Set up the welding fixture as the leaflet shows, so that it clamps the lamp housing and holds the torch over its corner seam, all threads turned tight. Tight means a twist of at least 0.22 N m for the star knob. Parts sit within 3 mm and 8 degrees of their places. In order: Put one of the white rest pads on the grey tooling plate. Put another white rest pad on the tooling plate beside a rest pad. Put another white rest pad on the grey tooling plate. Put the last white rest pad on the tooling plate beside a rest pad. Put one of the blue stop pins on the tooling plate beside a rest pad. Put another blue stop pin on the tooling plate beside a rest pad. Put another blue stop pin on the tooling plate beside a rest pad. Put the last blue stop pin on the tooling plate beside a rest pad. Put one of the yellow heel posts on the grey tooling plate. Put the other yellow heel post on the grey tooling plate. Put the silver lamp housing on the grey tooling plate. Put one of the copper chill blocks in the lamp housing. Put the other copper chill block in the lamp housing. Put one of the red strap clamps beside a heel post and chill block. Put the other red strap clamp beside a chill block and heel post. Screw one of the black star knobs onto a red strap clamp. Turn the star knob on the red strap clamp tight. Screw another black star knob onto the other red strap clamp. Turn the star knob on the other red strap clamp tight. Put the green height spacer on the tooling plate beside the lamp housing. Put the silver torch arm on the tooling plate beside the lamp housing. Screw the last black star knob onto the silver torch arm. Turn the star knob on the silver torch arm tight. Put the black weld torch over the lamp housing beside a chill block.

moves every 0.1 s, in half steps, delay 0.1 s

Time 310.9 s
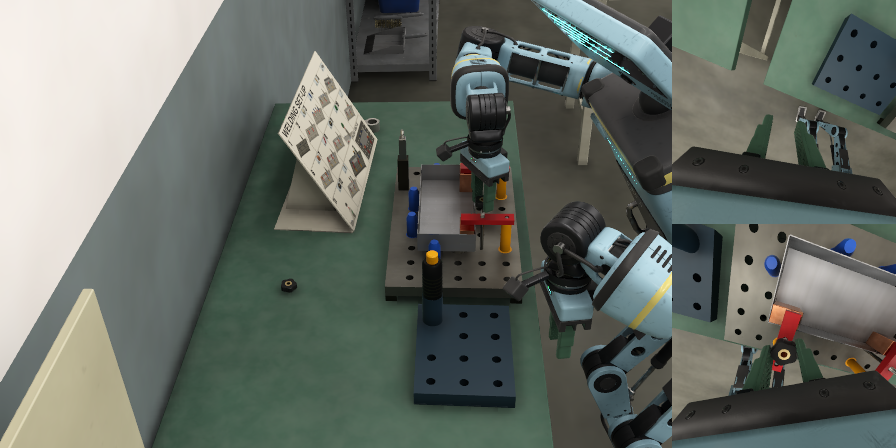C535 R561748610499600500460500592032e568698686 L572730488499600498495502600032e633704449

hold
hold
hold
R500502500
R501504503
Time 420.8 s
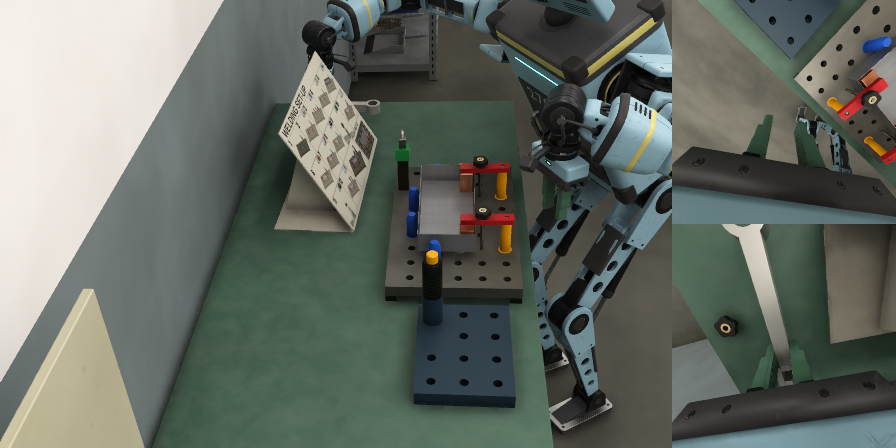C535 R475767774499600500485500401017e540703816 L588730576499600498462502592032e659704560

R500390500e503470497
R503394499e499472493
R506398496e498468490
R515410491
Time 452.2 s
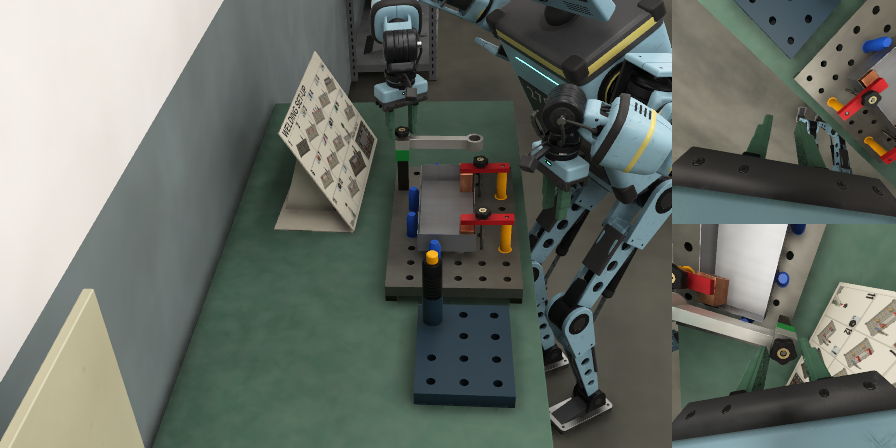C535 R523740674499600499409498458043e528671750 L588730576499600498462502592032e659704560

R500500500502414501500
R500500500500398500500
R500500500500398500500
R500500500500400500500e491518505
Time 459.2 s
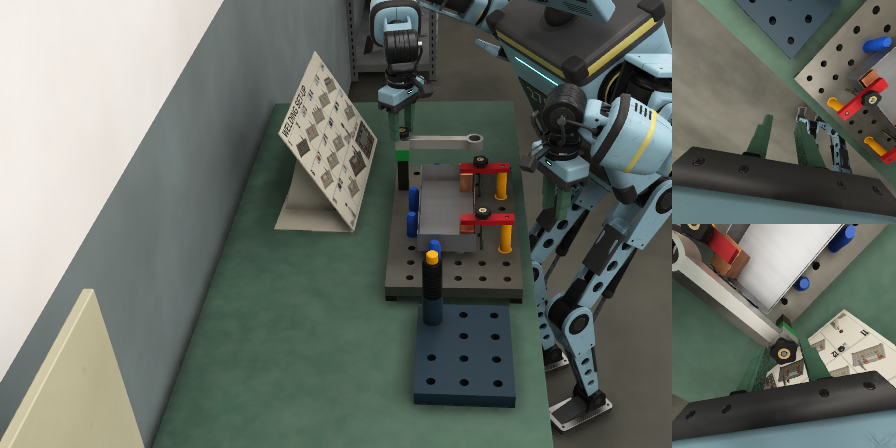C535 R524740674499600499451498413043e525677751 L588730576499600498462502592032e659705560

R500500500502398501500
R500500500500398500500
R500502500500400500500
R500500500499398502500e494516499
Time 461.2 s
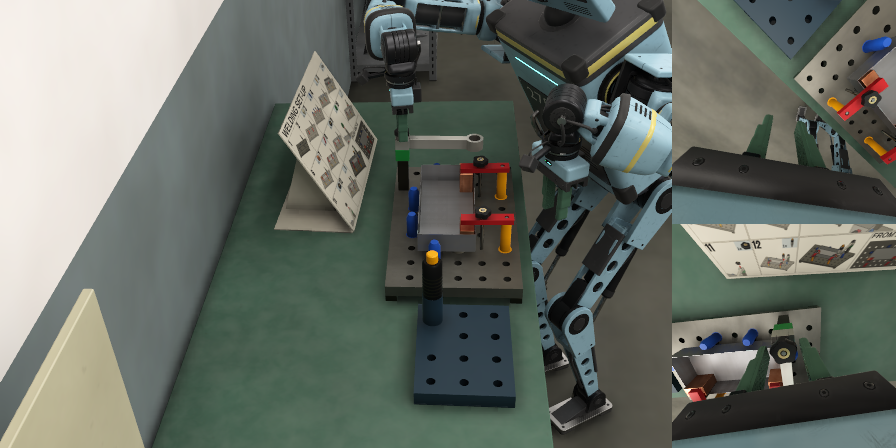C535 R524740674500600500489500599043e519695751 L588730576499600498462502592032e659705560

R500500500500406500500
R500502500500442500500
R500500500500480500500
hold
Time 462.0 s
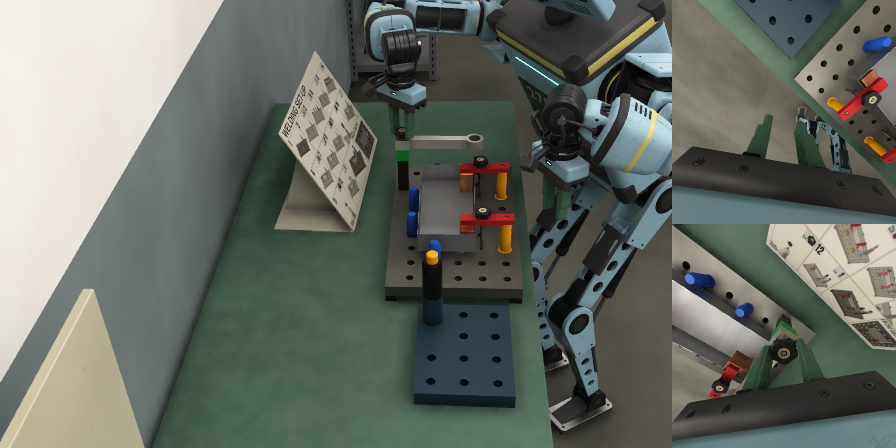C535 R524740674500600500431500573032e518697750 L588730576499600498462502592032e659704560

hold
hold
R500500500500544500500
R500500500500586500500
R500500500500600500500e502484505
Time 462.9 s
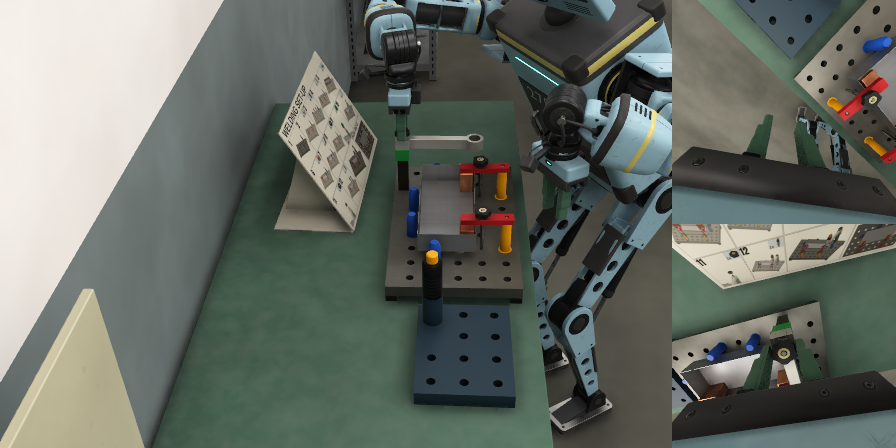C535 R524740674500600500533500594032e519693750 L588730576499600498462502592032e659704560

R500500500500602500500
R500500500500602500500
R500500500498602499500
R500500500498602499500e505482504
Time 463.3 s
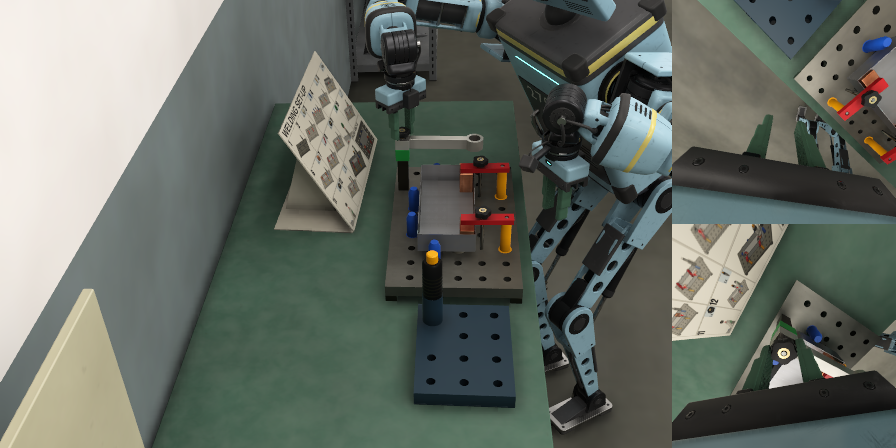C535 R524740674500600499589500545032e520690751 L588730576499600498462502592032e659704560

R500500500500602500500
R500500500500600500500
R500500500500600500500
R500500500500600500500e506482501
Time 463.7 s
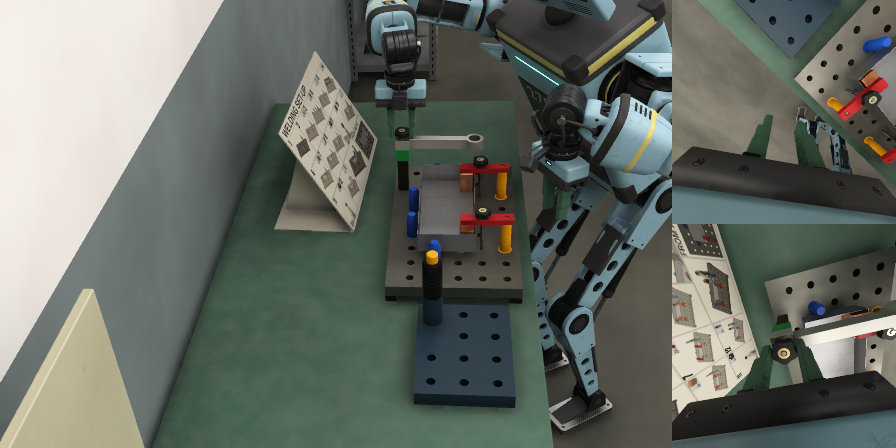C535 R523740674499600499595500469032e521687751 L588730576499600498462502592032e659704560

R500500500500600500500
R500500500500602500500
R502500501498602499500e508476501
R500500500498602499500
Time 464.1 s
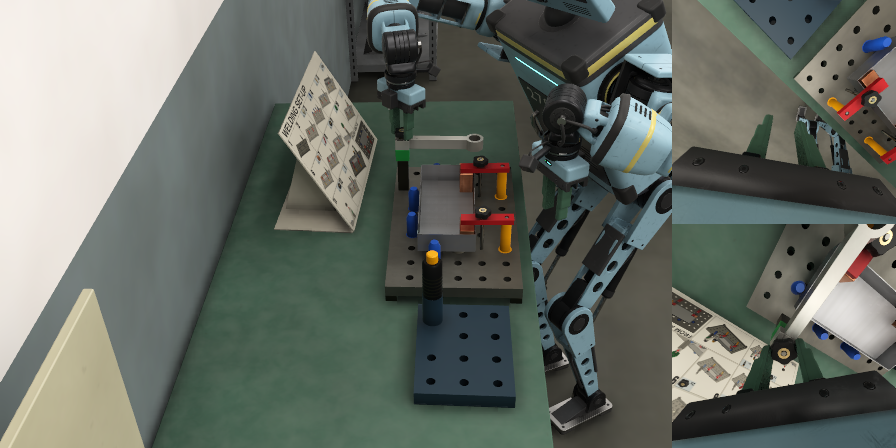C535 R523740674499600499547500412032e522682751 L588730576499600498462502592032e659704560

R500500500498602499500
R500500500498602499500
R500500500498602499500e512476499
R500500500498600499500
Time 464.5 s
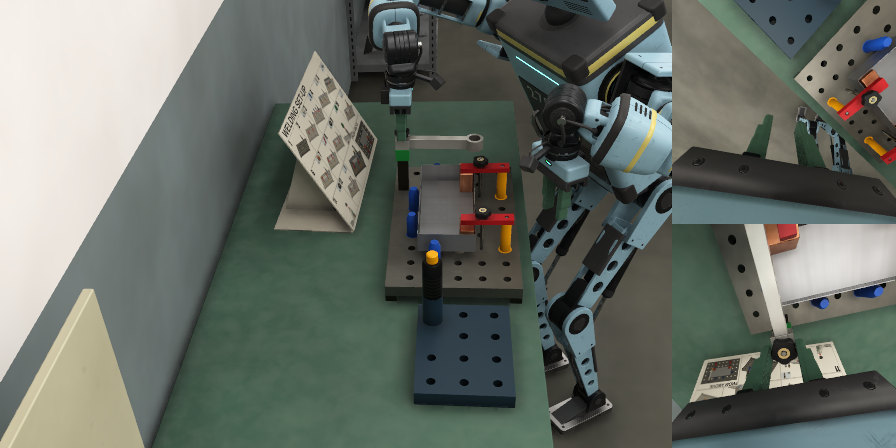C535 R523740674499600500471499404032e524677751 L588730576499600498462502592032e659705560

R500500500498600499500
R500500500498602499500
R500500500497594501510
R500500500499558502500
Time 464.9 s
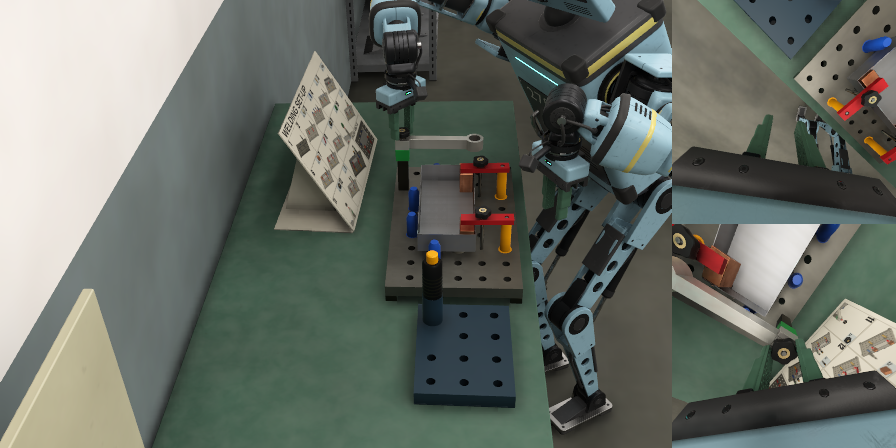C535 R523740674499600500414499449039e527673750 L588730576499600498462502592032e659705560

hold
hold
hold
hold
R500500500500456500500
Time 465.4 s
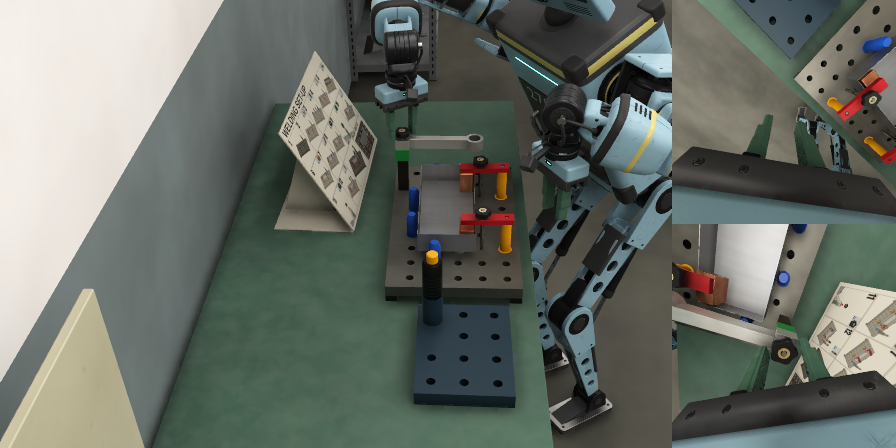C535 R523740674498600500410498457042e527672750 L588730576499600498462502592032e659705560

R500500500500412500500e489518504
R500500500500398500500
R500500500500394500500
R500502500502394501500
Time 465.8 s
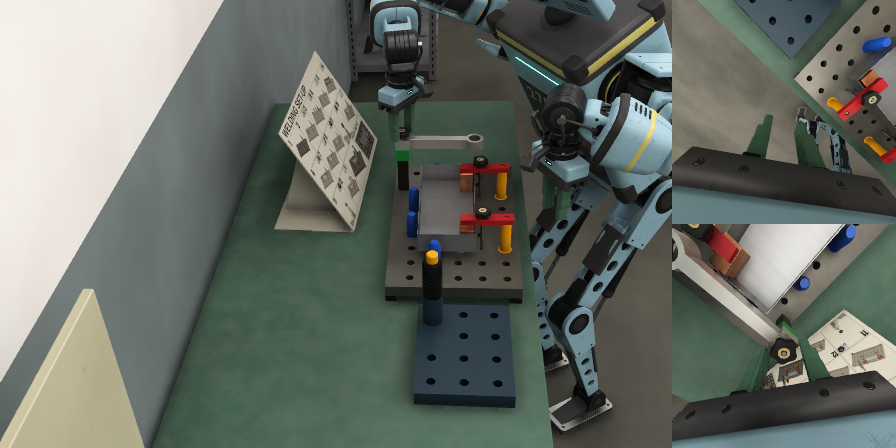C535 R523740674498600499452498412042e524677751 L588730576499600498462502592032e659704560

R501500498502396501500e492518503
R501500498500396500500
R500500500500394500500
R500500500500396500500
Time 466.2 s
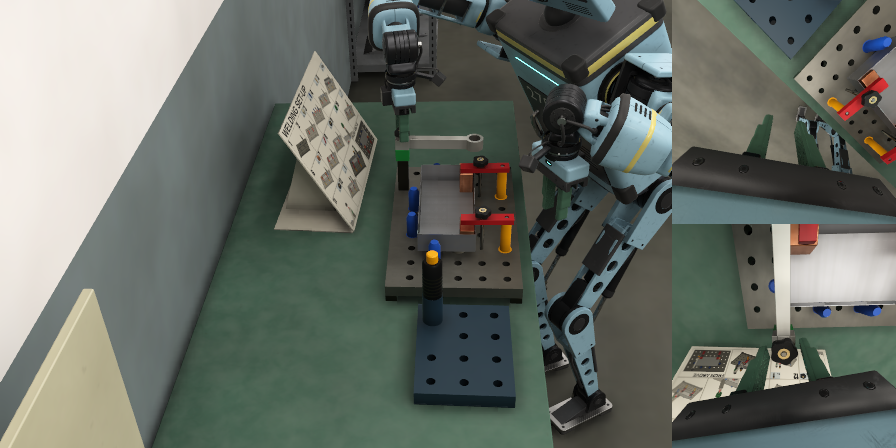C535 R524740674499600499530499405042e522682752 L588730576499600498462502592032e659705560

R500500500500396500500e494516504
R500500500500394500500
R500500500499396502500
R500500500499396502500
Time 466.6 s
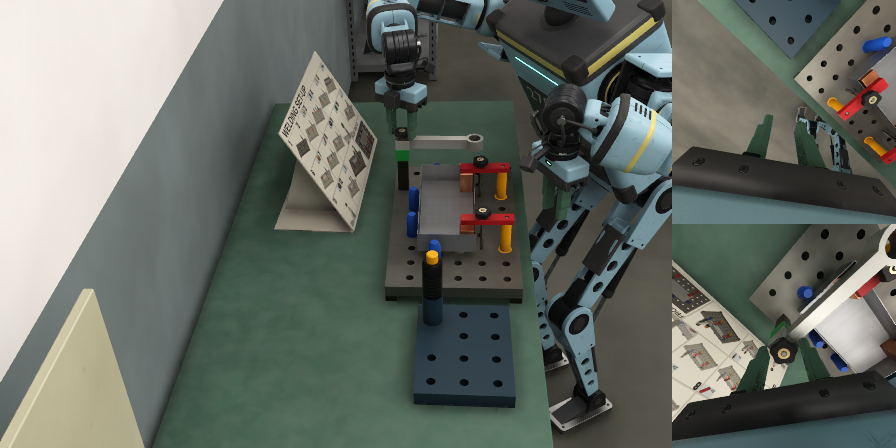C535 R524740674500600499589500455042e521686752 L588730576499600498462502592032e659705560

R502502501502396501500e496512498
R500502500502396501500
R501500498500394500500
R500500500500394500500
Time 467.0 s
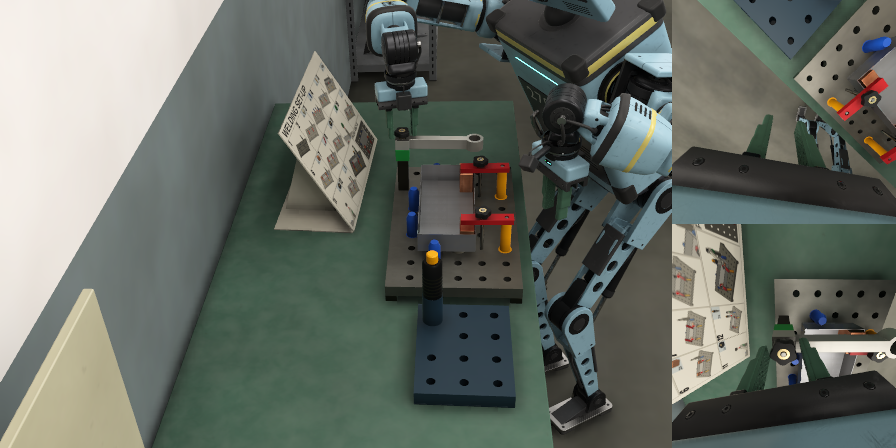C535 R524740674500600499595501532042e520690751 L588730576499600498462502592032e659705560

R500500500500394500500
R500500500500396500500e497512497
R500500500500396500500
R500500500502396501500
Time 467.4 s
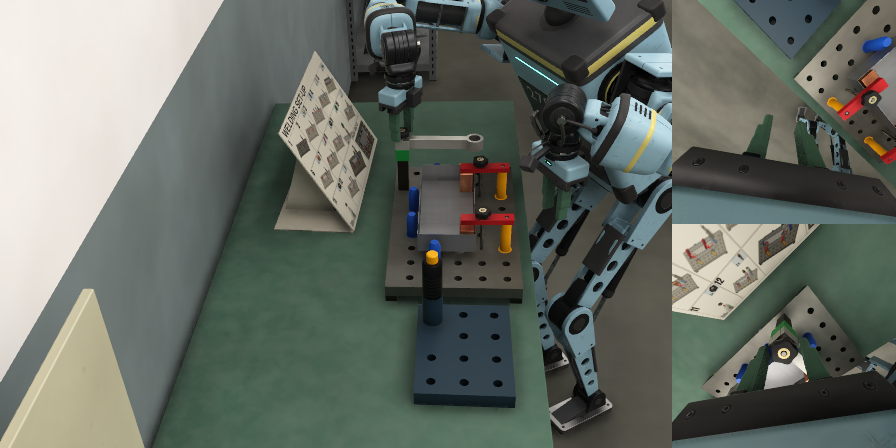C535 R524740674500600499543501590042e519693751 L588730576499600498462502592032e659704560

R500502500502402501500
R500500500500440500500
Re499494502
R500500500500498500500
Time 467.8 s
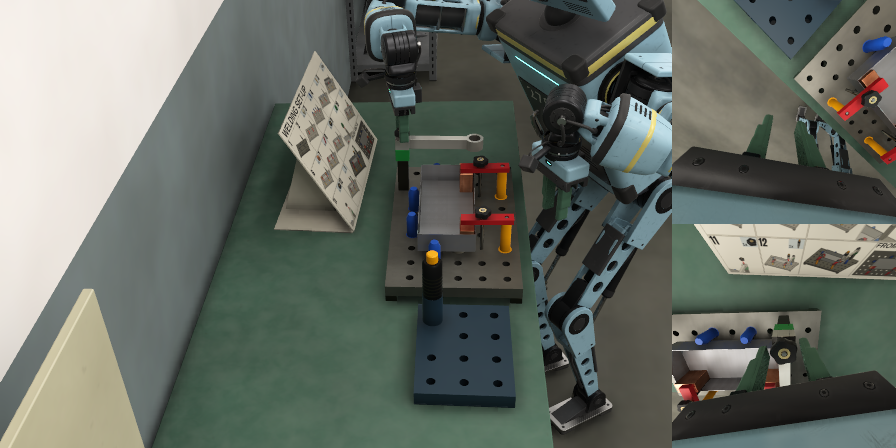C535 R523740674500600500487500599042e519695750 L588730576499600498462502592032e659704560

R502500501500500500478
hold
hold
hold
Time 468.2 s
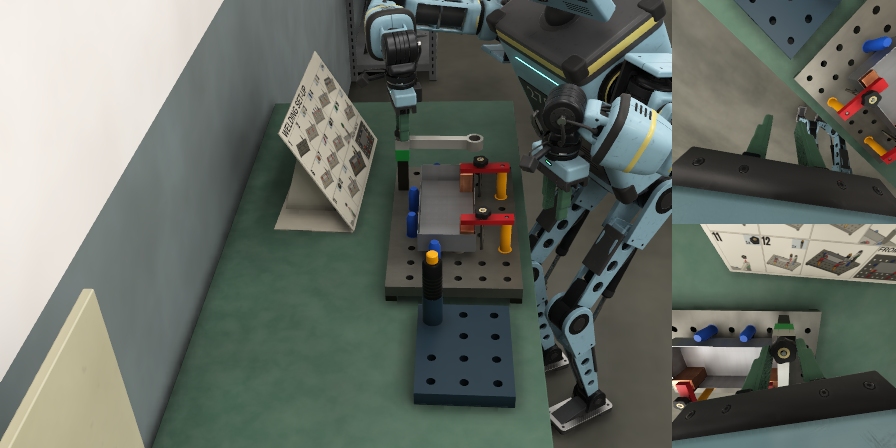C535 R524740674500600500487500599033e519694750 L588730576499600498462502592032e659705560

hold
hold
R500500500500544500500
R500500500500588500500
R500500500500602500500
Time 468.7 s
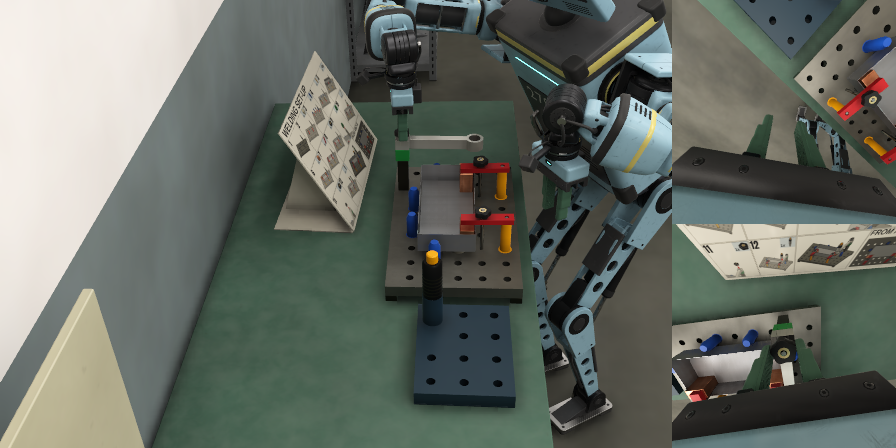C535 R524740674500600500520500598032e519694751 L588730576499600498462502592032e659705560

R500500500500606500500e504484502
R500500500500606500500
R499500502500606500500
R499500502498606499500e505482504
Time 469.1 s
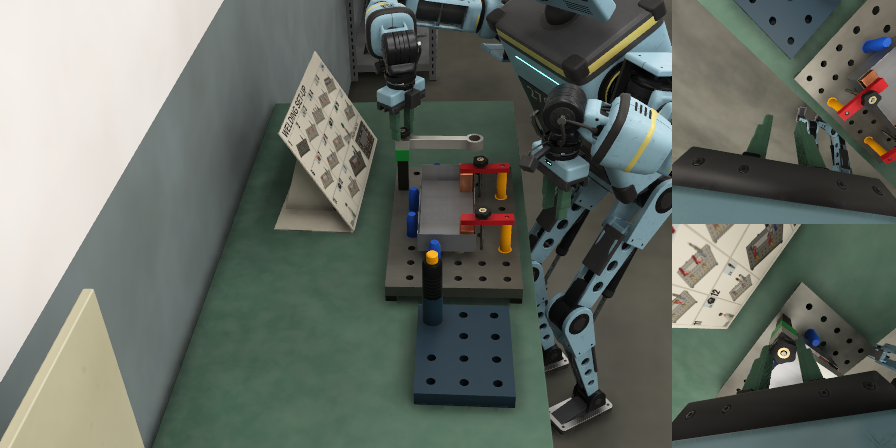C535 R524740674500600499583501555034e520691751 L588730576499600498462502592032e659704560

R500500500500460500500
hold
hold
hold
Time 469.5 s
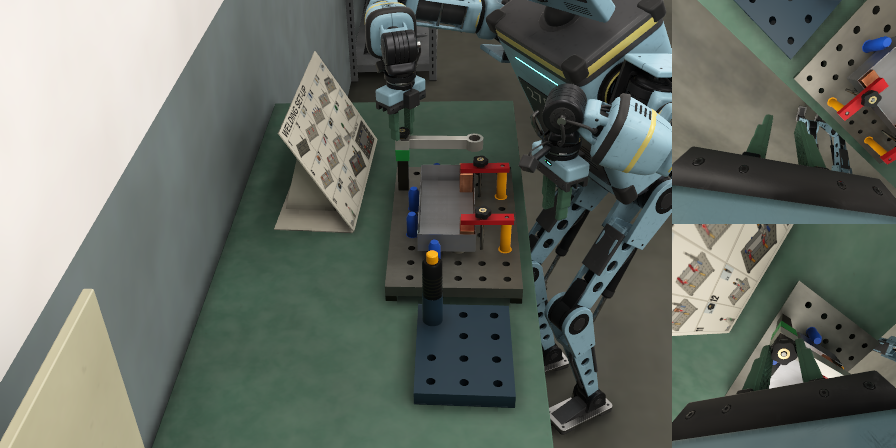C535 R523740674500600499573501569032e519691751 L588730576499600498462502592032e659705560

hold
R503500499500514500500
R503500499500528500500
R501500498500534500500
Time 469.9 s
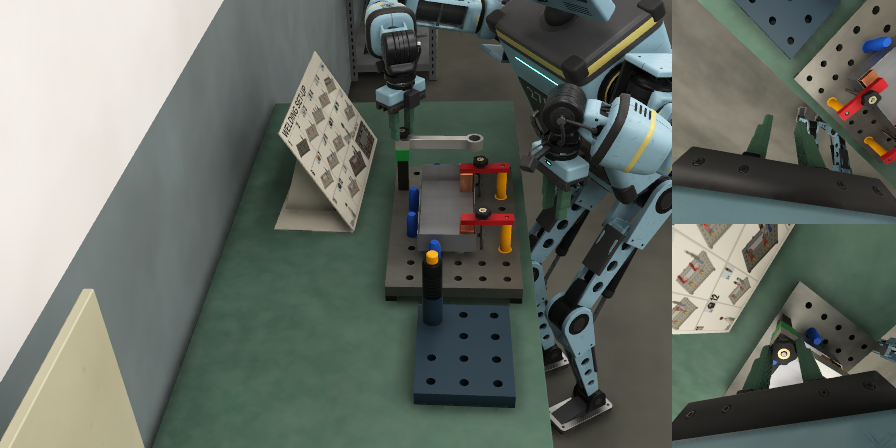C535 R523740674500600499579501561032e519691751 L588730576499600498462502592032e659705560

R501500498500532500500
R501500498500522500500
hold
hold
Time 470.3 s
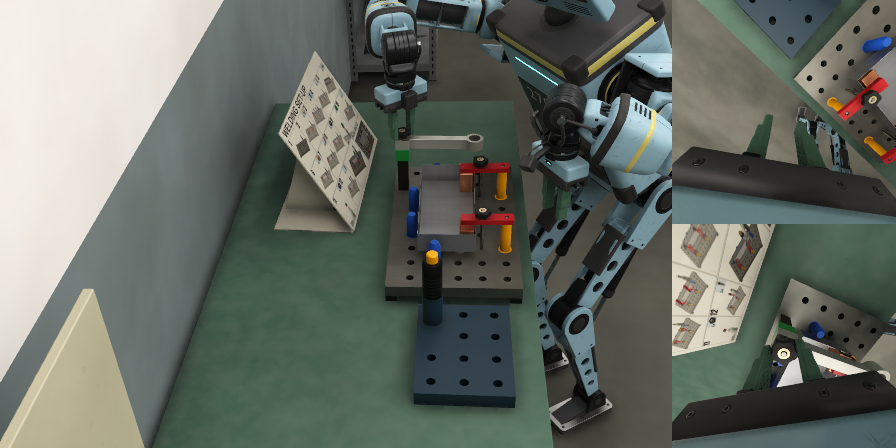C535 R523740674500600499587501549032e520690751 L588730576499600498462502592032e659705560

R501500498500522500500
R501500498500542500500
R501500498500550500500
R500500500500548500500
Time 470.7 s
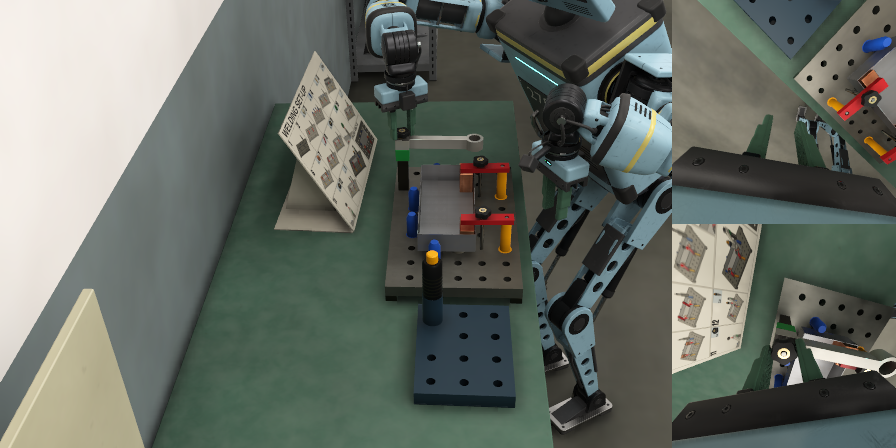C535 R524740674499600499596501527033e520690751 L588730576499600498462502592032e659705560

R500500500500532500500
R501500503
R501500503500506500500
hold
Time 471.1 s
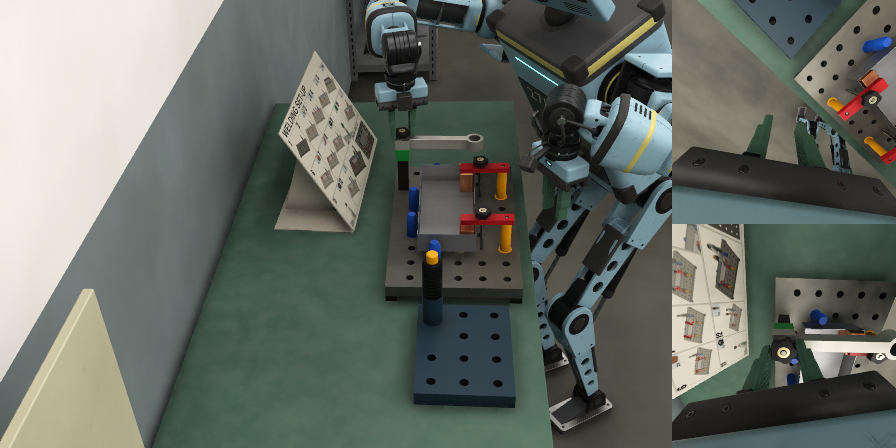C535 R524740674499600499599501515033e520689751 L588730576499600498462502592032e659705560

R501500503501504498510 L498498499500500500527
R501500503501504498507 L485500495500502500500
R502496501500502500500 L465502491500504500500
R500482500 L439504484500508500500
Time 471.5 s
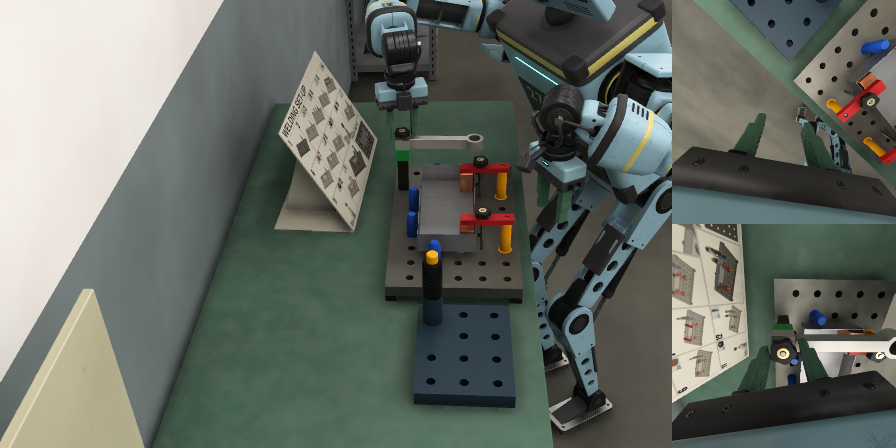C535 R524740674500600499599500513040e520689751 L584730575499600498463501593059e656704559

R499464502 L420504478500510500500
R495446515500496500500e509468515 L410506475500512500500e423486501
R493440534500492500500 L408506476500512500500e421484506
R491452564500486500500 L406504476499512502500
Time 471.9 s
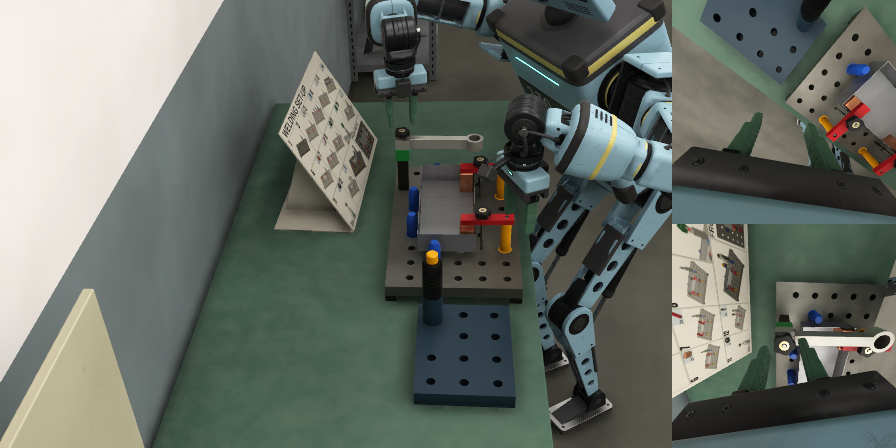C535 R523729677499600499599501516040e522683755 L565731570500600499471501596059e639702560

R487472588501480498500 L404506475499512502500
R484480600500478500500 L401506476499512502500
R484490600500476500500 L406506476499512502500
R486496601502476501500 L408506475498512499500e413486538
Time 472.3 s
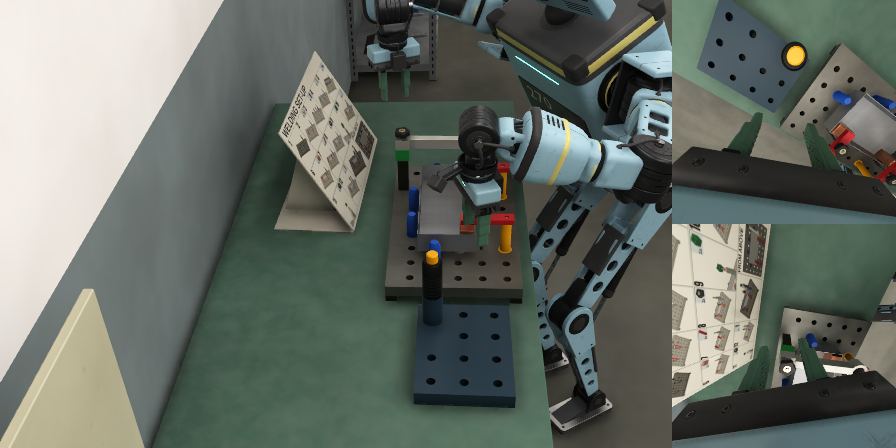C535 R520725698499600499595501532040e523685774 L544733565500600500481500598059e619701565

R486502601503476499500e520518592 L415504475498510499500
R486504601501476498500 L434500481499508502500
R486504601500476500500 L456500487
R486510601502478501500 L477502492497502501500
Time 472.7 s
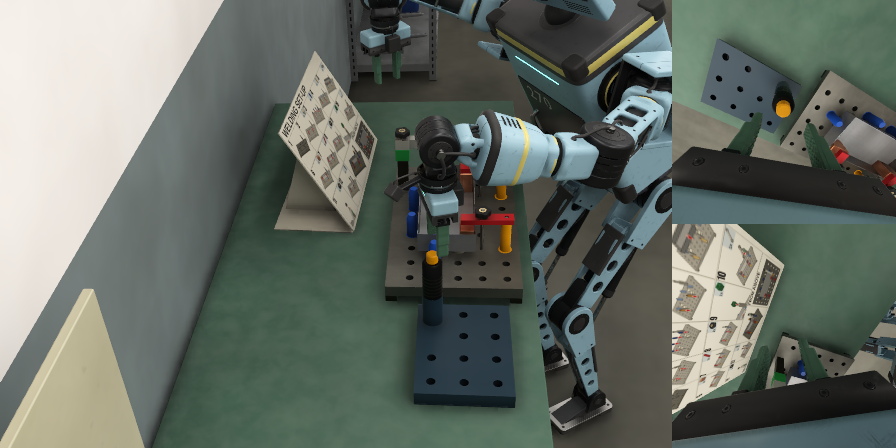C535 R517725721500600499587501549040e528691795 L529733562501600500486500599059e604698574

R486508601502478501500 L493500497
R486510599503476499500
R484512600503476499500e548526570
R483514597500478500500e553526567
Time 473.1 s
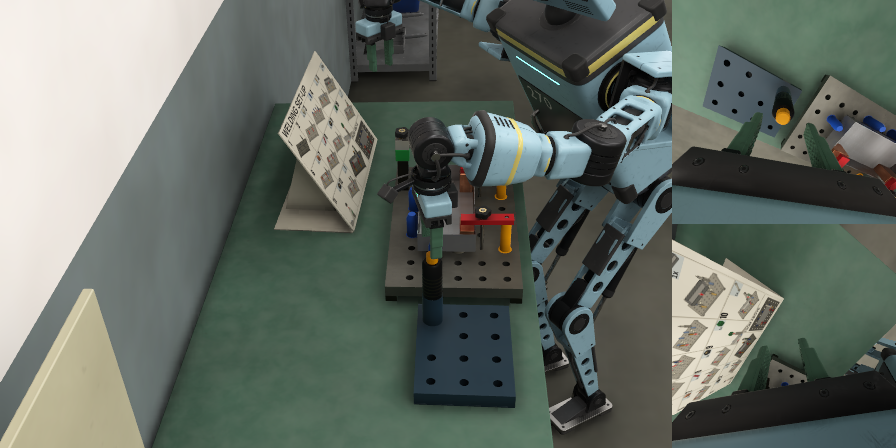C535 R513728743500600500577500564040e538698812 L529734561500600499487501599059e603698575

R486512590500480500500e551524558
R491510570502484501500
R494508548502488501500
R496504524
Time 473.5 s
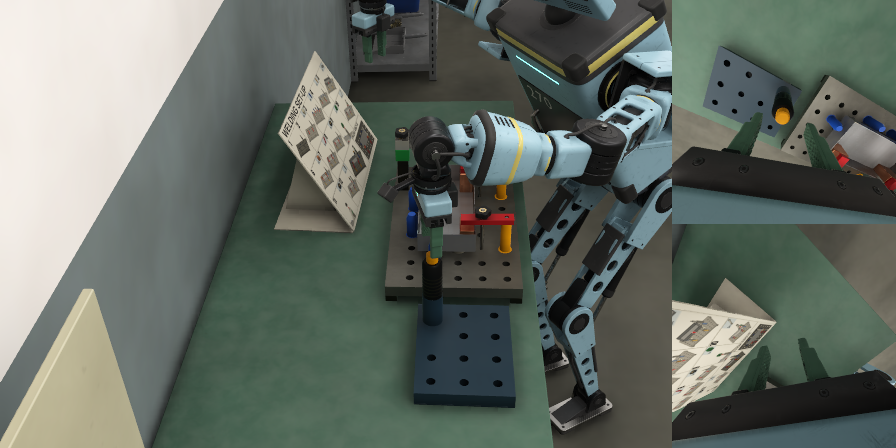C535 R511730759499600500568500573040e547702822 L529733561500600499487501599059e603698575

hold
hold
hold
L498514499
L498532499
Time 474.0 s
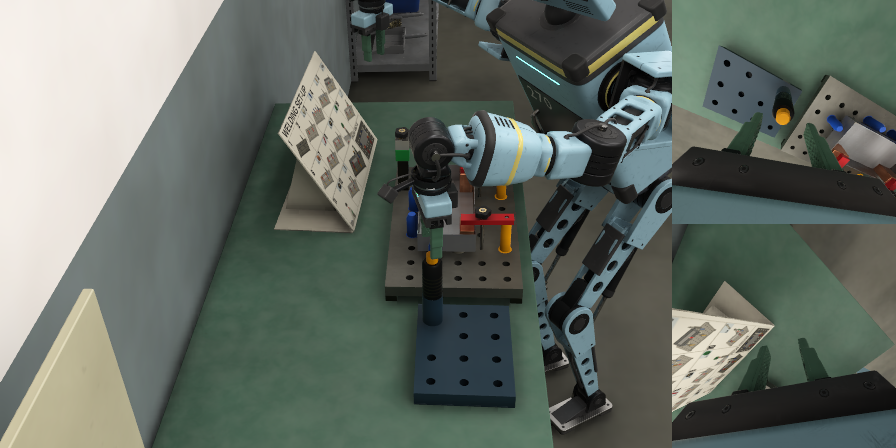C535 R511730760499600500568500574040e547702822 L528734561500600499487501599059e603698574

L500550500502500501500
L501558498
L501552498
L500538500
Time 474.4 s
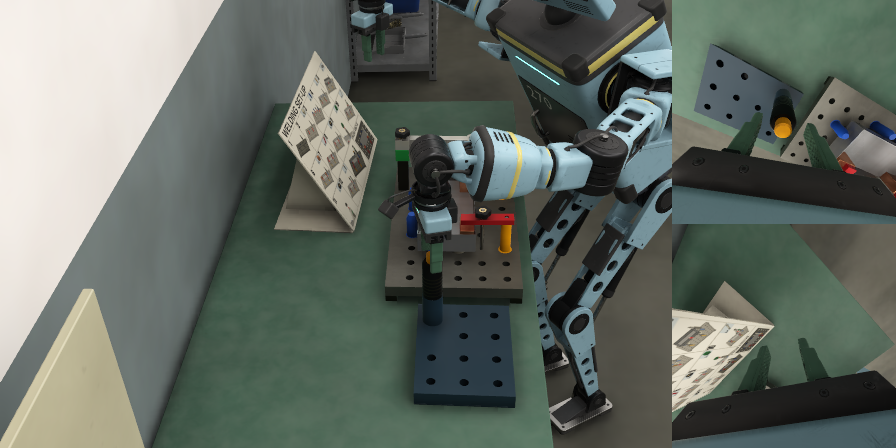C535 R511730760499600501568500574040e547702822 L528745561500600500487500599059e605704572

L500520500
L500510500
hold
hold
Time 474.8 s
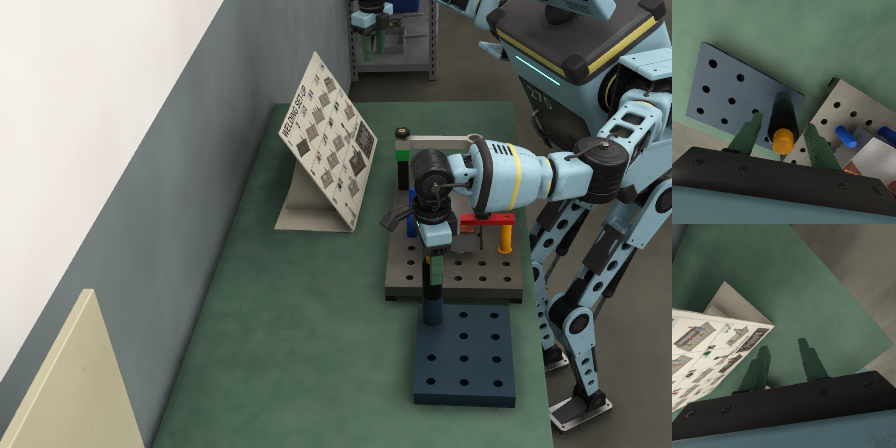C535 R511730760499600500568500574040e547702822 L528749561500600500487500599059e605706572

L500500500500500500468
hold
hold
hold
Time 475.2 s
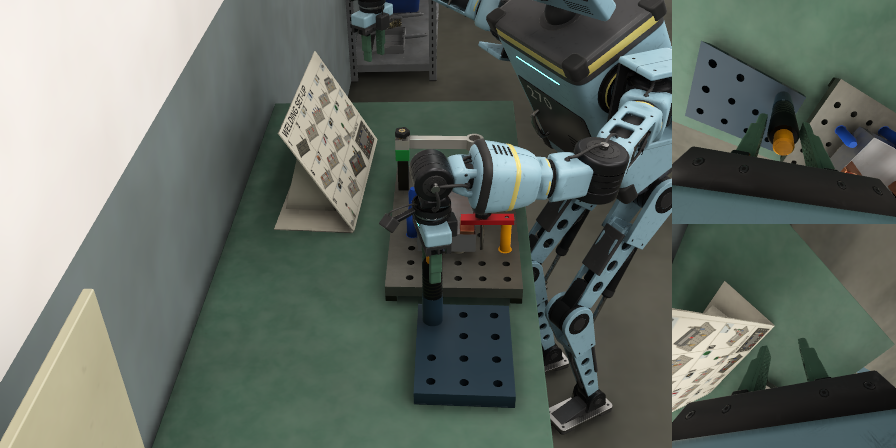C535 R511730760499600501568500574040e547702822 L528749561499600500487500599038e605706572

L499496502
L499480502
L500456500
L500428500
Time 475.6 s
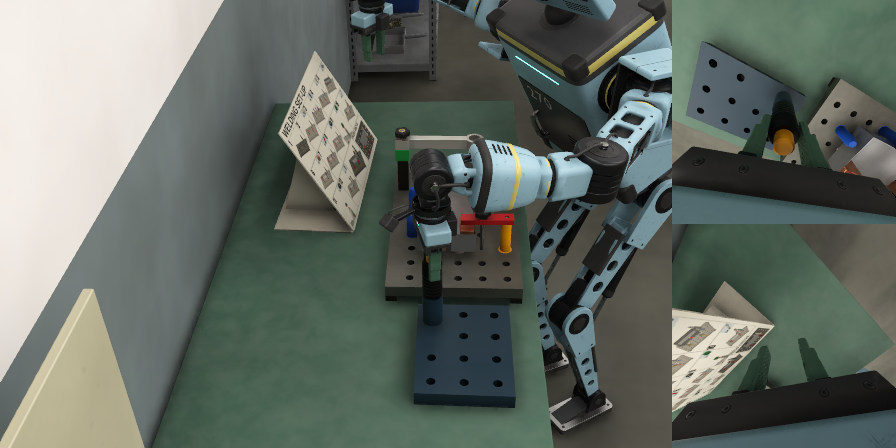C535 R511730760499600501568500574040e547702822 L528747561500600500487500599037e605704573

L501406503
L503408517498502499500e492450514
L507422534
L512442562500504500500
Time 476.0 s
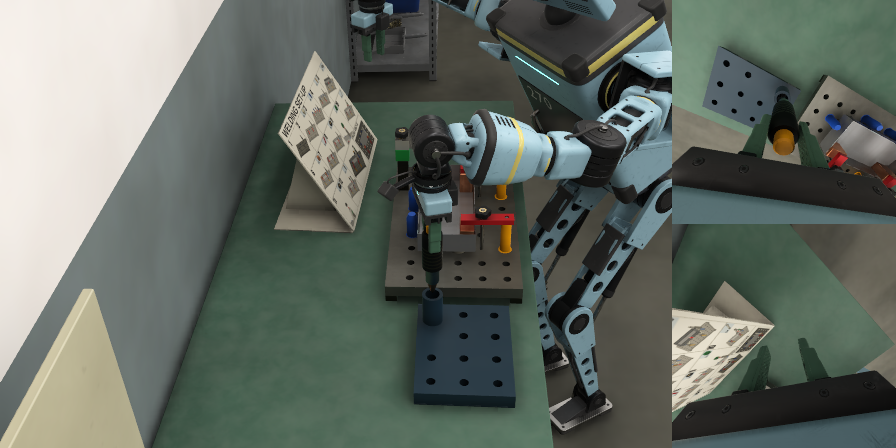C535 R511730760499600501568500574040e547703822 L529728563500600499487501599037e603695575

L515462585500508500500e518476495
L517480600500508500500e522470495
L519488605502508501500e521470496
L522498604503508499500e509484500
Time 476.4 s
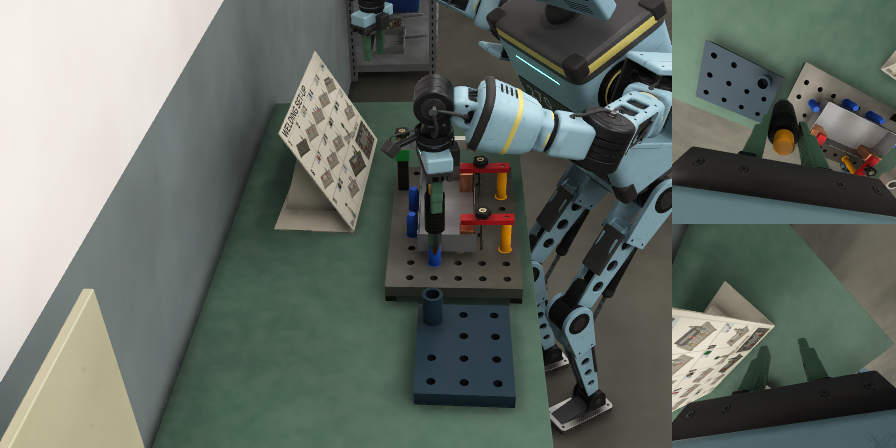C535 R511730760499600501568500574040e547703822 L532721582499600498493502600037e607689574

L519500605501508498500e498494504
L518506607501508498500e490500507
L518506607502508501500e487496510
L520510607502508501500e484496512
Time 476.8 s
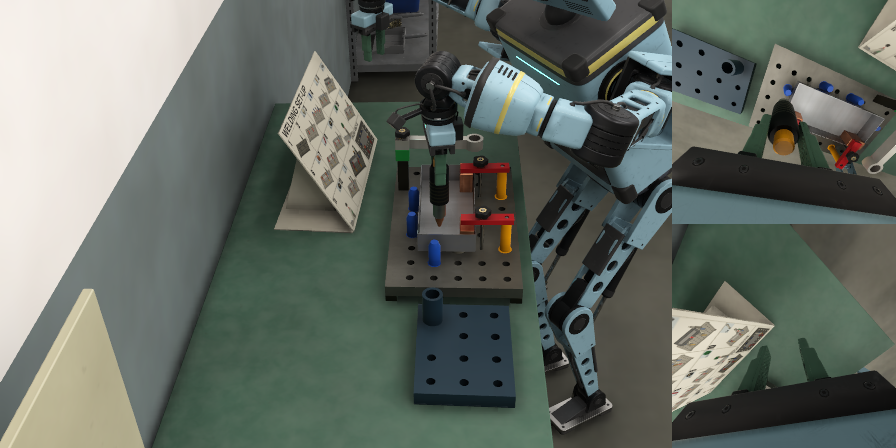C535 R511730760499600501568500574040e547703822 L537722605499600498499501600037e606688575

L520510603500508500500e477494518
L519512600501506498500e473496521
L516514597503506499500e472492525
L512510576500506500500
